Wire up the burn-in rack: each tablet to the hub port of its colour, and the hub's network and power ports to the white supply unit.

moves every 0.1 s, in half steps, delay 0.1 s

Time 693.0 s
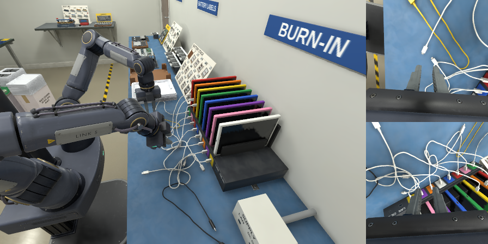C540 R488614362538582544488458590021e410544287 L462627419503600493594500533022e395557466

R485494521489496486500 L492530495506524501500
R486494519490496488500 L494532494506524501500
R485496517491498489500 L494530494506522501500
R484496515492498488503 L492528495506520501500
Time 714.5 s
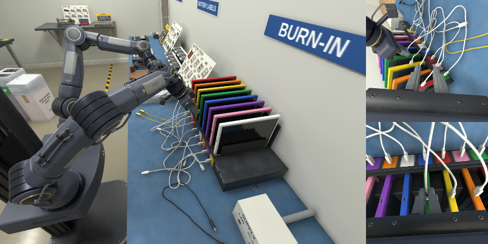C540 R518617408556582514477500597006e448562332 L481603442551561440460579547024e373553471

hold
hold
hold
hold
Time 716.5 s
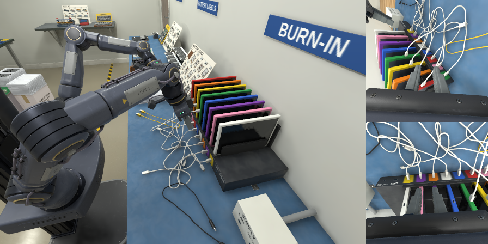C540 R508608372534594508477500597020e439554306 L481603442551561440460579547024e373553471

R500518429496500519497
R499522432495500518500e510516475
R501524435495500518500
R502522444496500517500
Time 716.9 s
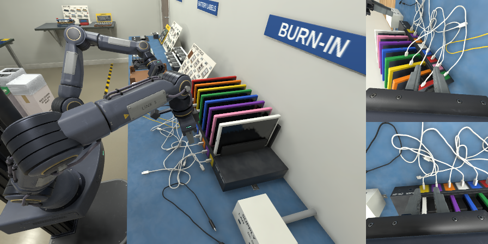C540 R508612357520598505476500597025e439556300 L481603442551561440460579547024e373553471

R502518451497500514500
R500514462497500509500
R499510477
R498504489499500503500
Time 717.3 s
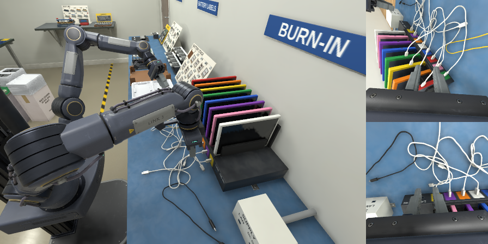C540 R509617347510599503476500597022e441558297 L481603441551561440460579547024e373553471

hold
hold
hold
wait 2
R498498501
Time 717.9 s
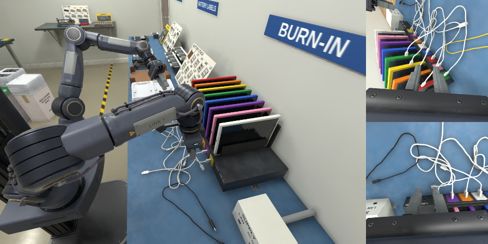C540 R509617345509600502476500597022e441559297 L481603441551561440460579547024e373553471

hold
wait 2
R498498501500502500500
R500500500500504500500
R500502500503508501500
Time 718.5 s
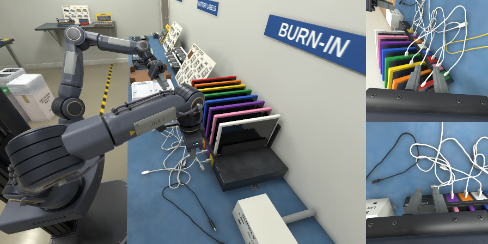C540 R509617346509600502477500597022e441559297 L481603441551561440460579547024e373553471

R500504500504510502500
R502504499505514504500
R503506501507516503500
R503508501508520502500
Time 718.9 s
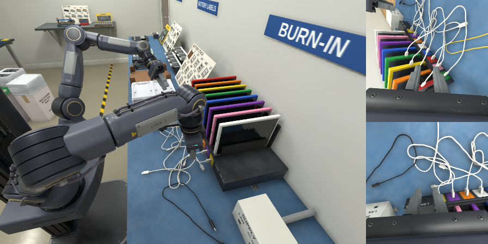C540 R509618346507600504484497599022e442559297 L481603441551561440460579547024e373553471

R503508501508522502500
R503508501509524503500
R504510502509526503500
R505512504509530503500
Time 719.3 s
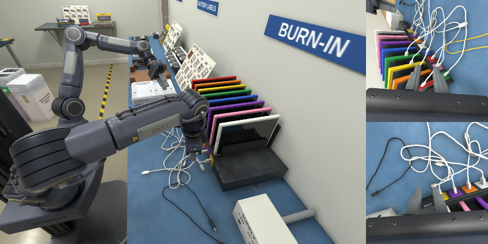C540 R511620346506599510503490599022e442560296 L481603441551561440460579547024e373553471

R505512504511530502500
R506512501511532502500
R506512501511534502500
R507514503510534501500e501506490
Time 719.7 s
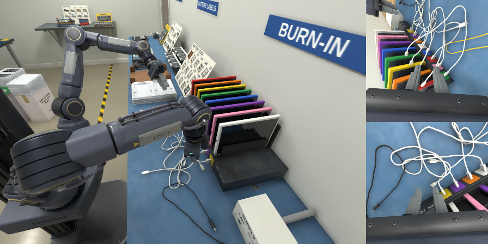C540 R512623347507598516527483595022e442560295 L481603441551561440460579547024e373553471

R507514503510534501500
R505514504510534501500
R505514504510534501500
R507516503510532501500
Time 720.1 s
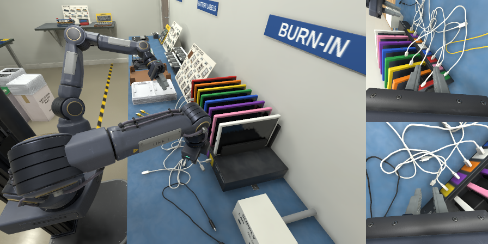C540 R514626348510597521548477585022e442561294 L481603441551561440460579547024e373553471

R508516502509532499500
R508514502509530499500
R507514503507528500500
R507514503506526501500
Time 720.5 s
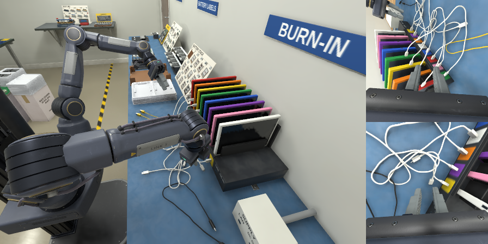C540 R516630349515596524566472570022e441560294 L481603441551561440460579547024e373553471

R507516503504524500500
R508520505504522500500
R509524506506522501500
R510526508506522501500
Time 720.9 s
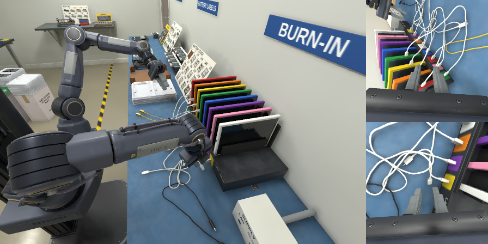C540 R518634350519595524578470555022e441560295 L481603441551561440460579547024e373553471

R510524508504520500500
R509520506504514500500
R506512506503510501500
hold
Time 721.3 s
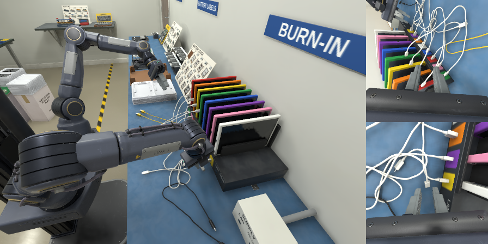C540 R520639351522594525585469542022e444561296 L481603441551561440460579547024e373553471

R498500501
hold
hold
hold
R501510502500498500503
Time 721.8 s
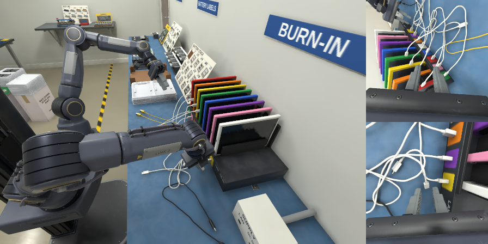C540 R521640352522594525586469540022e444561297 L481603441551561440460579547024e373553471

R504522502
R505526504500498500500e519520500
R505522504500498500495
R503518505
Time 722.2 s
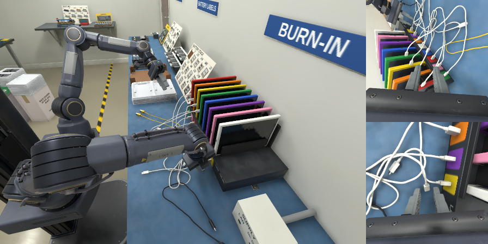C540 R522645353522594525586469542025e446564297 L481603441551561440460579547024e373553471

R502514503
R501508502500500500506
R500506500
hold
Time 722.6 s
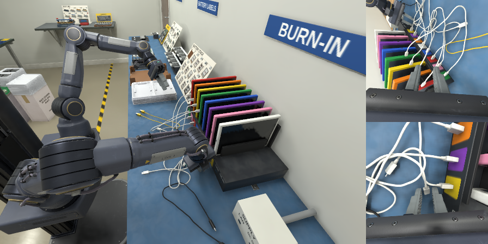C540 R522648353521594525586470542020e448566298 L481603441551561440460579547024e373553471

hold
R497498499500500500493
hold
hold
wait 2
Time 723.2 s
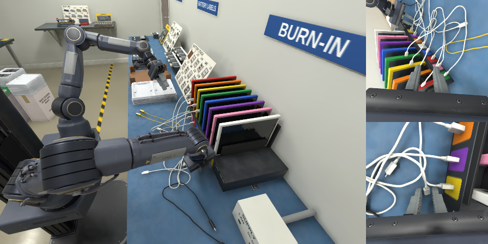C540 R522648353521594525586470542014e448566298 L481603441551561440460579547024e373553471

R499498498500500500495
hold
R500498500500500500495
hold
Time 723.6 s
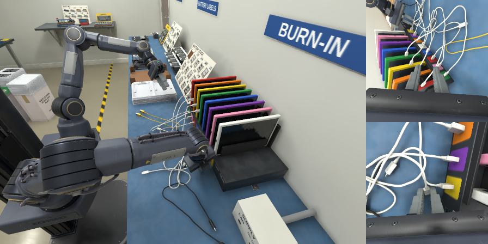C540 R523648353521594525586470542012e448566298 L481603441551561440460579547024e373553471

R497498499
hold
hold
hold
R495486496
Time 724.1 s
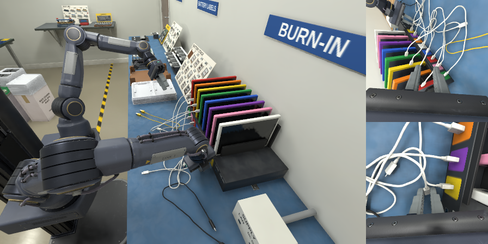C540 R522648353521595525586470542012e448566298 L481603441551561440460579547024e373553471

R493472493
R490464492
R490462492
R488466496501498497500
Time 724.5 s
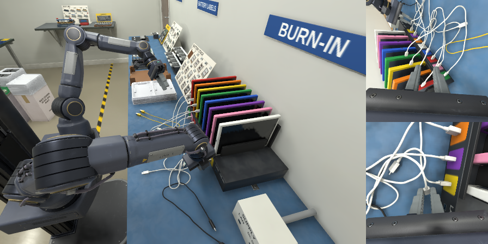C540 R521642352521594525586470542012e445563297 L481603441551561440460579547024e373553471

R488472500500496493500
R489476505500496488500
R489476509499494484500
R489478512499492479500
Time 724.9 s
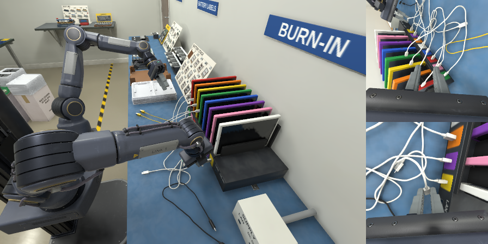C540 R519637352526593525583465544012e442560296 L481603441551561440460579547024e373553471

R487478513501490476500
R487480513504488473500
R488482515505488471500
R487482518507486470500
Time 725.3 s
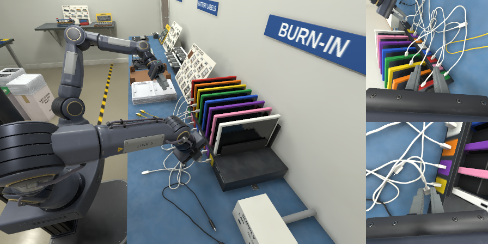C540 R517633355539587528572452549012e435554295 L481603441551561440460579547024e373553471

R486482519511484469500
R486482519514484470500
R487482518517482470500
R489482519518482472500
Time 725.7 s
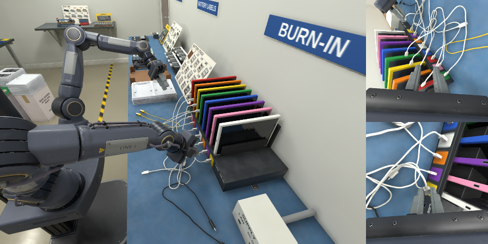C540 R515630359554574539554434552012e428551292 L481603441551561440460579547024e373553471

R490484518519484474500
R491486520519484478500
R493486519520484480500
R494484516521484484500
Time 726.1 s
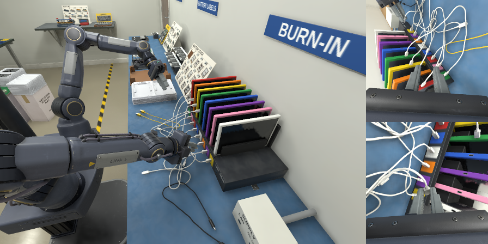C540 R512626364561555557531417546012e428555283 L481603442551561440460579547024e373553471

R495484518522484486500
R497484518523484488500
R499484520525484487500
R500484522526484488500
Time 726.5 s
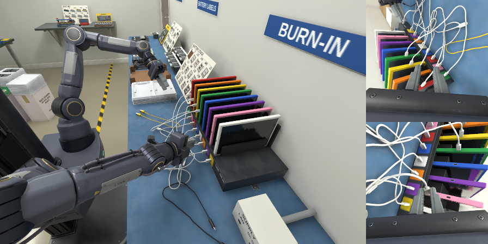C540 R512623368559540570519409537012e432566272 L481603441551561440460579547024e373553471

R501484523527482490500
R502482522528482492500
R504482521528484492500e536690467
R504484521526484493500e530686495 Le503506508
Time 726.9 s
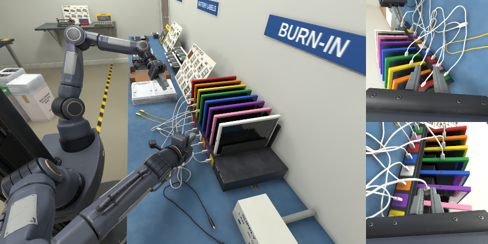C540 R512620372551521583508402520012e439596259 L481603441551561440460579547024e373553471

R507486522526484495500
R507488522527486497500
R507488519525488498500 L498496501500500500500
R508490516521490499500
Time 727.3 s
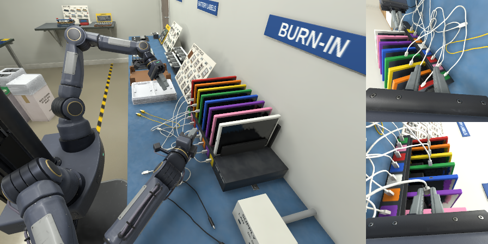C540 R514617377542502591503400501012e445632261 L481603441551561440460579547024e373554472

R508492516519492500500
R510494515517494501500 L497500499
R513496513513496501500
R500502500500500500500 L500500500
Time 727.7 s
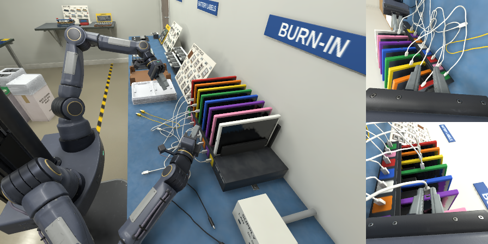C540 R516614379537490592502401488012e447648269 L481603441551561440460579547024e373554472

hold
hold
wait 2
R499498498500500500500
Re501488494
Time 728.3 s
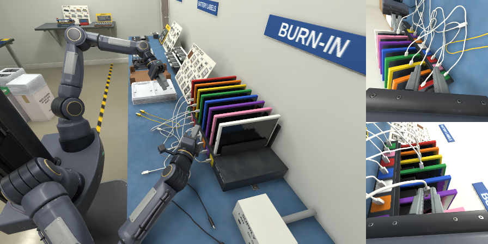C540 R516614379537490592501401488012e447648269 L481603442551561440460579547024e374554472

Re501480490
R497496499e501478490
hold
hold
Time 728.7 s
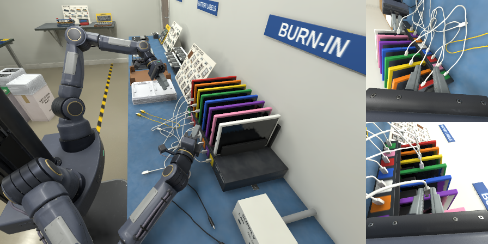C540 R516614379537490592502401488012e447644268 L481603442551561440460579547024e373554472

hold
hold
hold
R497498499e502480492
Re503462486
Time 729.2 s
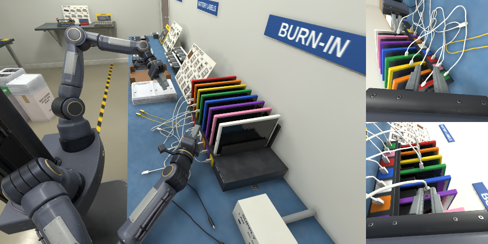C540 R516614379537490592502401488012e447642267 L481603442551562440460579547024e373554472

Re501458487
Re502460489
Re502464492
Re503466493
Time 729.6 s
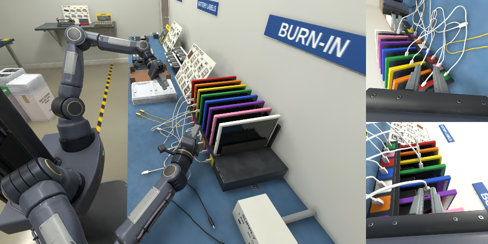C540 R516614379537490592501401488012e447635264 L481603442551561440460579547024e373554472

Re501466494
Re502468496
Re502466496
Re501470497
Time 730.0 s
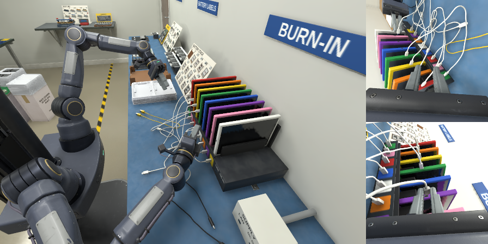C540 R516614379537490592502401489012e447626262 L481603442551562440460579547024e373555472

Re502470499
Re502468499
Re503468501
Re502462503 Le501496502
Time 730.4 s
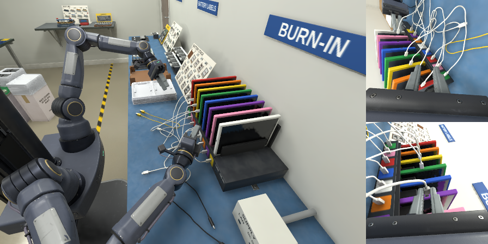C540 R516615379537490592502401488012e447619262 L481603442551562440460579547024e373554471

Re502460503
Re502458506
Re503452508 Le502504499
Re502450511
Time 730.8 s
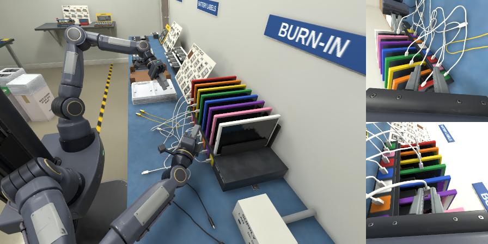C540 R516615379537490592502401489012e447610263 L481604442551562440460579547024e373555471

Re503448512
hold
hold
hold
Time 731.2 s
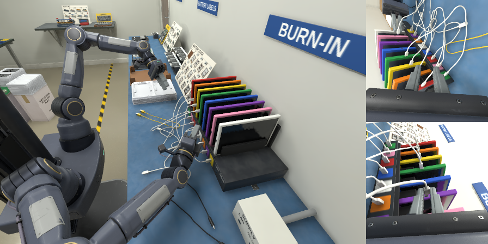C540 R516614379537490592501401488012e448604264 L481603442551561440460579547024e373554472

hold
R504498507506498501500
R511500514509498503500
R516502518512498504500
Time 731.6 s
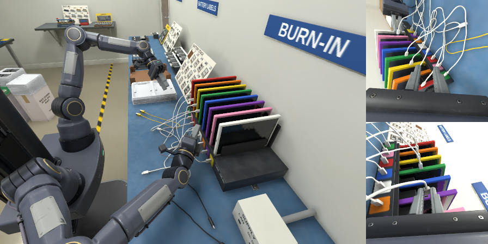C540 R517614380536488592502401486012e448605265 L481603442551561440460579547024e373554472

R515500516512498504500
R515500512
R514500507503500501500
R508498505
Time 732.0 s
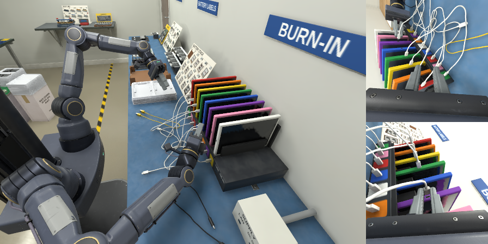C540 R521615383536483592505402480012e452610268 L481603442551562440460579547024e373554472

R507496503503502501500
hold
R499498498500500500500
hold
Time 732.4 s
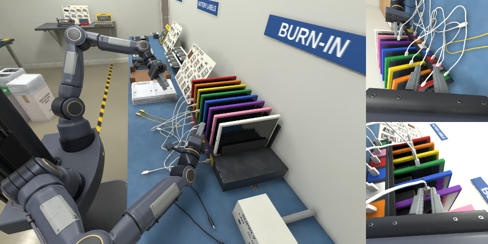C540 R522615384536482591505403478012e453611270 L481603442551562440460579547024e373554472

hold
hold
R500500500
R503500501
hold
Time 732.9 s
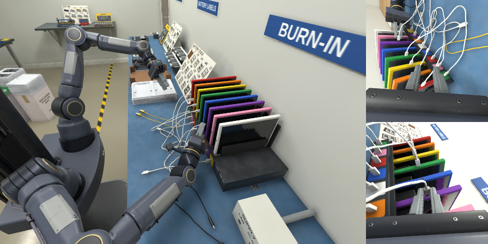C540 R523615384536482591505402479012e453610270 L481603442551561440460579547024e373554472

R502498499
R502498499
R501498502
R501498502
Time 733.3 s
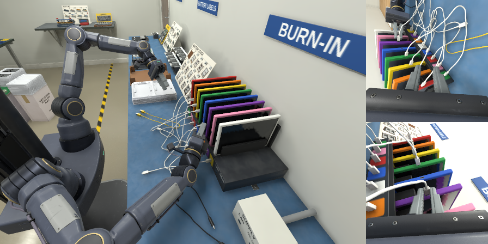C540 R524615384536482591505402479012e454610270 L481603442551561440460579547024e373554472

R503498501
R504498502
R504500502
R506500501
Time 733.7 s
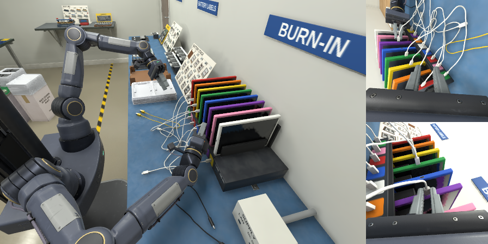C540 R524615384536482592505402479012e454610271 L481603442551562440460579547024e373554472

hold
R507500500
R508500502
R508500502
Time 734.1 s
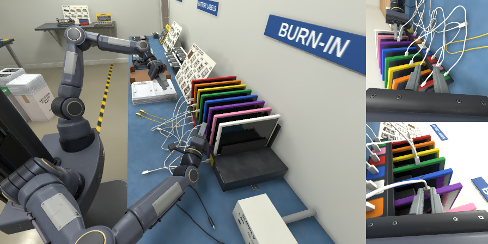C540 R524615384535482592505402479012e454610271 L481603442551561440460579547024e373554472

R511500502
R512500504
R512500504
R514500503
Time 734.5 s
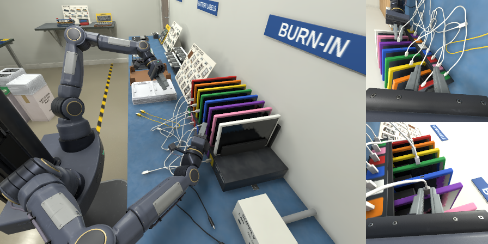C540 R525615384535482592505402479012e455609272 L481603441551562440460579547024e373554472

R514500503
R514500503
R514500503
hold
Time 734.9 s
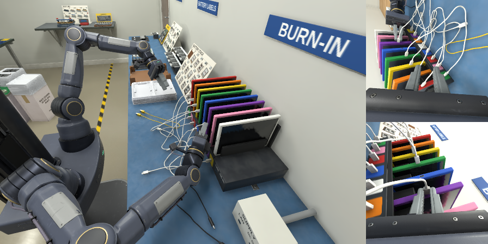C540 R525615384534481592505402479012e455609273 L481603441551561440460579547024e373554472

hold
hold
R508498502
R506498501
R500498500
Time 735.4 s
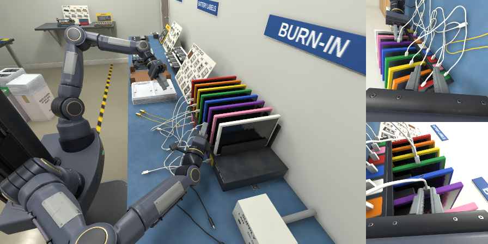C540 R525615384535482592505402479012e455609273 L481603442551561440460579547024e373554472

R497498499
hold
R497498499
hold
L497498499
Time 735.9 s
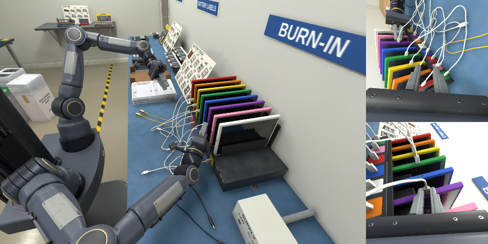C540 R525615384536482591505402479012e455610272 L481603442551561440460579547024e373554472

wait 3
R497498499500500500515
R499498498500500500509
hold
hold
R498498501
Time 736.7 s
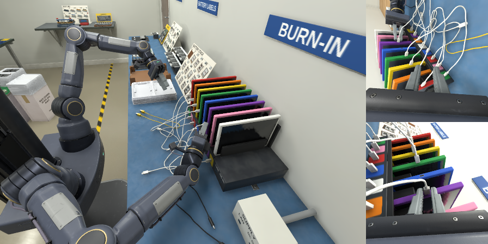C540 R525615384536482591505402479023e455610272 L481603442551561440460579547024e373554471

hold
hold
hold
R499500498494500499500
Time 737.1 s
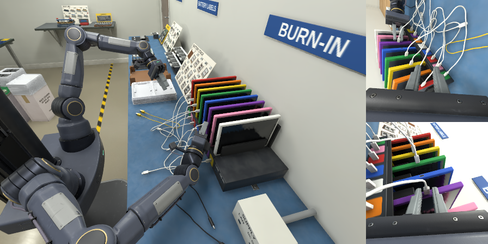C540 R526615384536482591505402479021e455610272 L481603442551561440460579547024e373554471

R499500498491500497500
R499498498489502498500
R498498501489502498500
R498498501
